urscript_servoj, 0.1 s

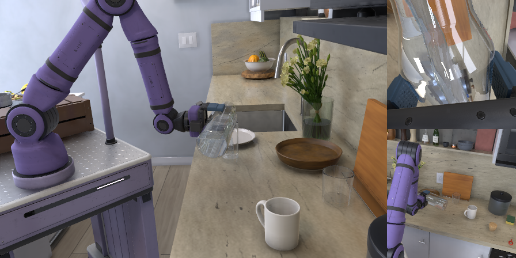R joints -51 36 9 134 24 -82 87, 603 399 189, 82 57 -1, 7 -8 99, 89. Camera 1348 -311 511, -74 59 -31, 64 77 -6
servoj([-0.8940, 0.6360, 0.1547, 2.3379, 0.4159, -1.4392, 1.5241])
rq_move(13)

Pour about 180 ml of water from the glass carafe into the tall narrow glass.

servoj([-0.8988, 0.6314, 0.1485, 2.3383, 0.4155, -1.4390, 1.5029])
rq_move(52)
